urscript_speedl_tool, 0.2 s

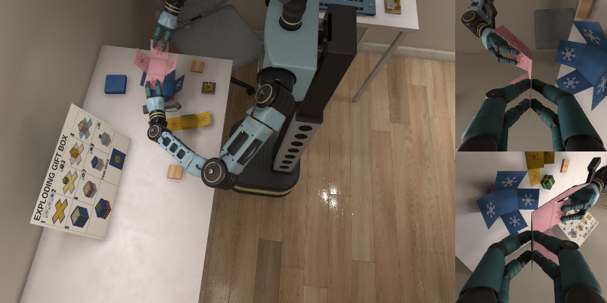R -240 1090 870, -39 71 -59, -5 -66 -75, 0, tips 18 -4 130, 19 7 130, -19 6 130, -19 -5 130. L -259 1126 719, -19 6 98, -1 100 -7, 0, tips 18 5 131, 19 -6 131, -19 -7 131, -19 4 131. Base. Camera 2118, 2 93 37, 100 -2 0

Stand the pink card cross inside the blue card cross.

speedl(in_tool([-0.001, -0.025, 0.002, -0.43, -0.01, 0.15]), a=5) # right
rq_move(255) # right
set_thumb([0.000, 0.000, 0.000]) # right
set_index([0.000, 0.000, 0.000]) # right
set_middle([0.000, 0.000, 0.000]) # right
set_ring([0.000, 0.000, 0.000]) # right
speedl(in_tool([0.000, 0.000, 0.000, 0.00, 0.00, 0.00]), a=5) # left
rq_move(254) # left
set_thumb([0.000, 0.000, 0.000]) # left
set_index([0.000, 0.000, 0.000]) # left
set_middle([0.000, 0.000, 0.000]) # left
set_ring([0.000, 0.000, 0.000]) # left
set_base([0.000, 0.000, 0.00])
